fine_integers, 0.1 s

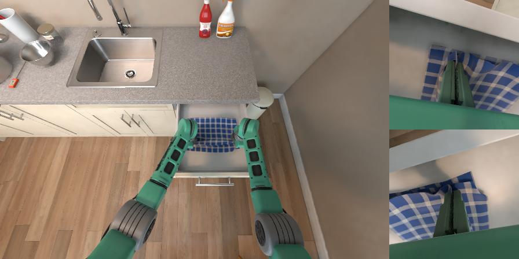R 493 -241 19, 1 0 -100, -100 0 -1, 3. L 490 31 20, 1 0 -100, 100 0 1, 3. Base. Head 0 69. Camera 256 0 849, 36 0 -93, 0 -100 0
49324,-24122,1927,-22177,22132,-63,267,49020,3114,2036,22159,22177,108,275,0,0,0,-16,12005

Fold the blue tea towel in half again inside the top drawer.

49290,-24122,2726,-22029,21994,-364,0,48992,3114,2735,22046,22053,366,489,17,1,0,-21,12005
